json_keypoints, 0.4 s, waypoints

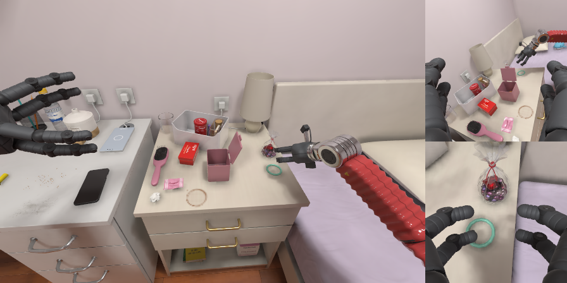R 682 -337 771, 75 12 -65, 16 -99 0, 50, tips 18 -33 133, 18 33 133, -18 33 133, -18 -33 133. L 470 219 1078, 50 -86 -7, -81 -44 -39, 126, tips 18 74 147, 18 -74 147, -18 -74 147, -18 74 147. Camera 160 -6 1224, 81 -6 -59, -7 -100 0
{"right": {"points": [591.6, -351.4, 849.0, 676.0, -302.2, 771.2, 687.4, -371.2, 771.3], "thumb": [18.4, -33.0, 132.8], "index": [18.4, 32.9, 132.9], "middle": [-18.4, 32.9, 132.9], "ring": [-18.4, -33.3, 132.6]}, "left": {"points": [410.2, 322.4, 1086.7, 410.6, 186.7, 1050.0, 529.3, 250.5, 1106.4], "thumb": [18.4, 74.0, 146.6], "index": [18.4, -74.1, 146.5], "middle": [-18.4, -74.1, 146.5], "ring": [-18.4, 74.1, 146.5]}}

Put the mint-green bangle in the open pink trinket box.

{"right": {"points": [608.1, -343.0, 809.0, 692.3, -298.6, 729.8, 702.3, -359.1, 730.3], "thumb": [18.4, -28.4, 130.7], "index": [18.4, 29.4, 130.8], "middle": [-18.4, 29.4, 130.8], "ring": [-18.4, -28.2, 130.8]}, "left": {"points": [410.5, 322.3, 1086.5, 410.9, 186.7, 1049.8, 529.6, 250.4, 1106.2]}}
